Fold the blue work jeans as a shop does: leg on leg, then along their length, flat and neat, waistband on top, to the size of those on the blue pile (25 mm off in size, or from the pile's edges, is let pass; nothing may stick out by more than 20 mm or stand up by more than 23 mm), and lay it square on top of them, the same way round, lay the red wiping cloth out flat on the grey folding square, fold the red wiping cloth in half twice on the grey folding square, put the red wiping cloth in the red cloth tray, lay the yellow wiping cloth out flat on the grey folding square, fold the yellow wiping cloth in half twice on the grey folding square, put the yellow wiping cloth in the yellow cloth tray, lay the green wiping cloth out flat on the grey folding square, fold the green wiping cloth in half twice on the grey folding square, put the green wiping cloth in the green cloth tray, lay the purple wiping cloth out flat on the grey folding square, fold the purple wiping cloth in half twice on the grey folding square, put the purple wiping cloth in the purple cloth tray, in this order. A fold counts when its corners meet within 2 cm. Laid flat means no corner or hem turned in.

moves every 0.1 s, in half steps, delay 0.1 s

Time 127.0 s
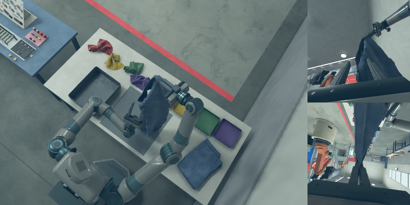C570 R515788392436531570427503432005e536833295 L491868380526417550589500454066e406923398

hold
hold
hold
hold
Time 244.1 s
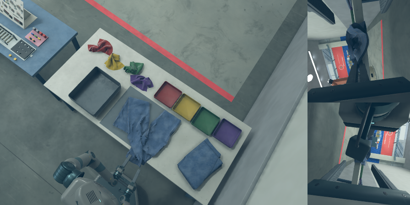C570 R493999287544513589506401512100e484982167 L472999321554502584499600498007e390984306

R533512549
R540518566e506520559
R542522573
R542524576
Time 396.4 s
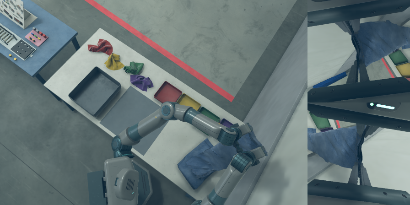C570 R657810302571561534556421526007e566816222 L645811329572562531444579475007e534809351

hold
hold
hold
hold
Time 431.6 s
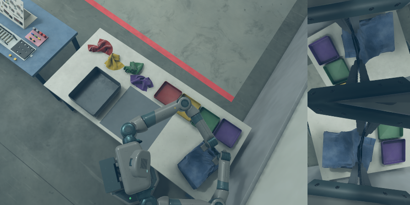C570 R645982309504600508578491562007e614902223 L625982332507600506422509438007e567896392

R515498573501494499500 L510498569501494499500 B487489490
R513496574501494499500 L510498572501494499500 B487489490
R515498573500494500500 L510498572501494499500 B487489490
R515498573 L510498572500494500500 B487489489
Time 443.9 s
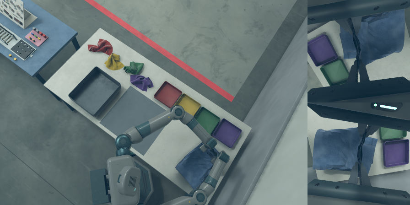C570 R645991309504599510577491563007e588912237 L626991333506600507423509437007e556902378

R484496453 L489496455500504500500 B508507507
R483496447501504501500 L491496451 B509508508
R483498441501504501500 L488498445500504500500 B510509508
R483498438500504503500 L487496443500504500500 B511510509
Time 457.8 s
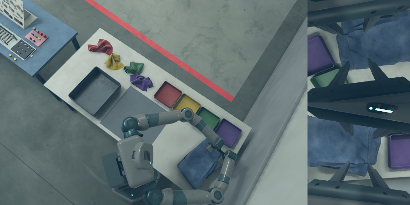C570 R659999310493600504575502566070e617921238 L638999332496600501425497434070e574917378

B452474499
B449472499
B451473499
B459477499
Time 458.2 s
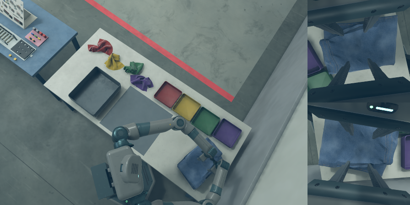C570 R642999291494600504575501566070e603920221 L622999313496600502425499434070e560917363

B470484500
B484492500
hold
hold
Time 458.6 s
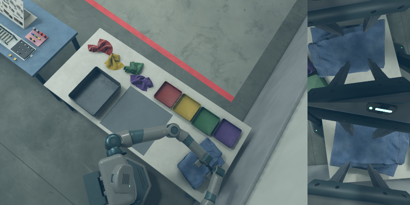C570 R634999282494600505575501566070e592921212 L614999304496600502425498434070e550917350

hold
hold
hold
hold
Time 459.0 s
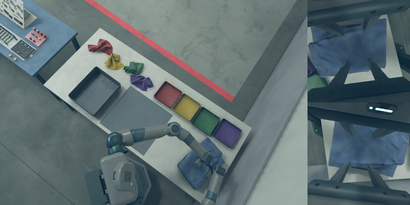C570 R635999283494600504575502566070e593921211 L615999305496600501425498434070e550917351

hold
hold
R499500501500500500490
R500502500
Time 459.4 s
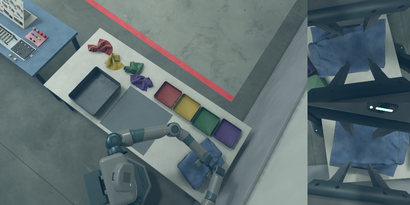C570 R635999282494600504575502566067e592921211 L614999305496600502425498434070e550917351

R501504496500498500489
R506512497500494500500
R508520497500492500489
R510530498500492500500
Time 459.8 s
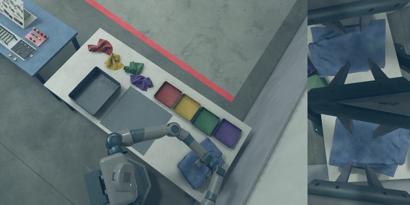C570 R636999282494600504574502567038e592921211 L614999305496600502425498434070e550917351

R510534498500492500495
R507536498
R504536498
R499538499
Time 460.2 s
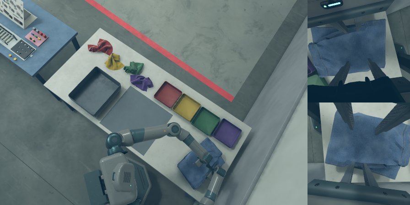C570 R638999282493600504571502570033e591924214 L615999305496600502425498434070e550917351

R497538500
R497534500
R497530503
R496528502
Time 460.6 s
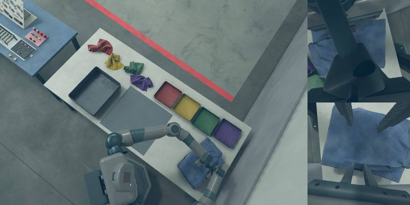C570 R638999281493600504571502570033e590928216 L614999305496600502425498434070e550917351

R496526502
R496522502
R497516500
R497512500
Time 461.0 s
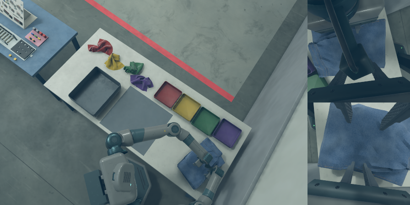C570 R638999282493600504571502570033e589931217 L614999305496600502425498434070e550917351

hold
hold
R496500499
R497486497
R497472497
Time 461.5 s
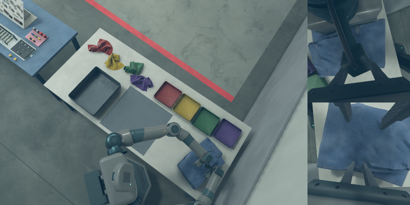C570 R638999282494600504571502570033e589931218 L614999305496600502425498434070e550917351

R494458495e510474492
R491448492
R484442482
R478446477
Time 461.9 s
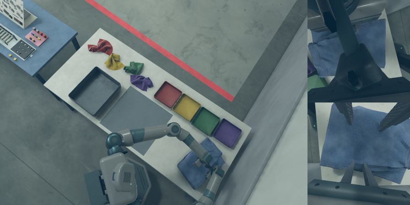C570 R638999281494600504571502570033e590928215 L615999305496600502425498434070e550917351

R481462477
hold
hold
hold
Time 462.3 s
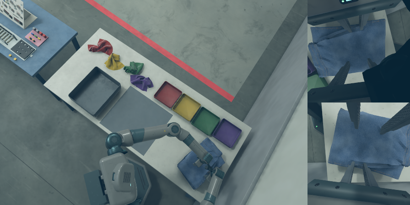C570 R635999278494600504571501570033e592924208 L614999305496600502425498434070e550917351

R496496502
hold
R494496497500500500504
R485496487
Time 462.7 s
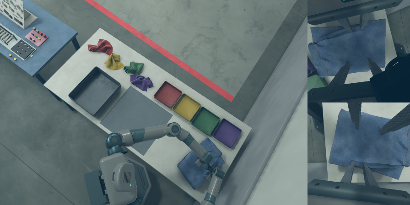C570 R635999278493600504571502570033e592924208 L615999305496600502425498434070e550917351

R475496471500500500506
R457498452
R442498436500500500504
R437498429
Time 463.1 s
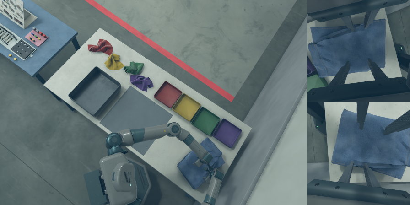C570 R632999275494600504571502570040e591924203 L615999305496600502425498434070e550917351

R443498432
R454506447e492498444
R467516462
R478528477
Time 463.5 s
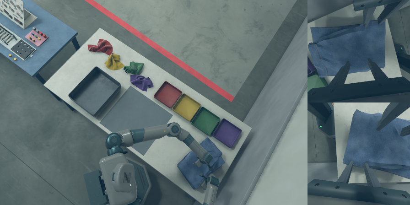C570 R624999264494600504571501570044e590923189 L614999304496600502425498434070e550917351

R485536484
R490540491
R494538495
R496534499
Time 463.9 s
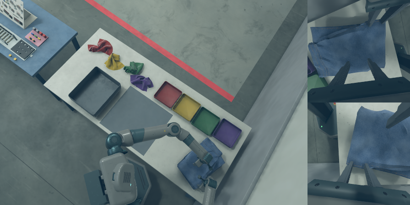C570 R621999261493600504571502570044e589925186 L615999305496600502425498434070e550917351

R497532503
R497526503
R497520503
R497514500
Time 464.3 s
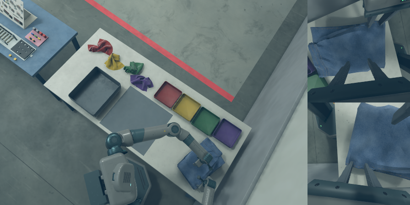C570 R621999261493600504571502570044e588928188 L614999305496600502425498434070e550917351

hold
hold
R499498499
R499484499
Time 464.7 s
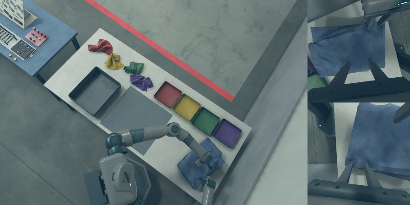C570 R621999261493600504571502570044e588929188 L614999305496600502425498434070e550917351

R499468499
R499452499
R497438500
R496424507e510460498 L496496502
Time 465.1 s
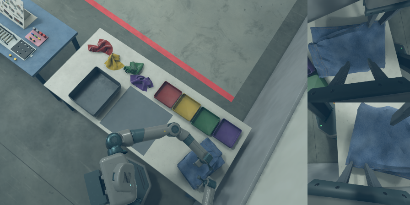C570 R621999261493600504571502570044e588928187 L615999305496600502425498434070e550917351

R496414513
R495418514
R496430513
R495454509
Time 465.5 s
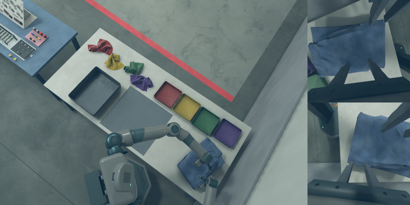C570 R621999262494600504571502570044e589921185 L614999305496600502425498434070e550917351

hold
hold
hold
hold
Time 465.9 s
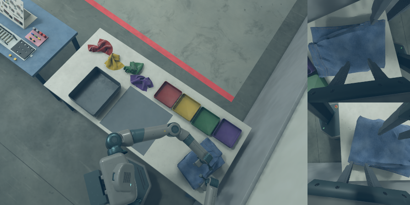C570 R621999263493600504571502570044e590918185 L614999305496600502425498434070e550917351

R497496506 L496496504500500500503
R496494510500504500503 L496494510500498500496
R497490519501508499500 L497490519499496499500
R496488526501512499495 L497486527500494497500
R495484536503518500500 L495482538498492496500
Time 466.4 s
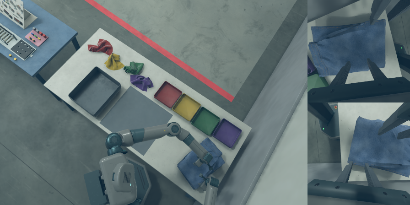C570 R621999264493600504572502569047e590918186 L614999306496600502425498434066e550917352

R494480546503522500494 L494480548498490496496
R494478554503526500500 L496476558498488496500
R493476561504530498500 L497474568498486496497
R492472568504534498500e511494548 L501470574498484496500
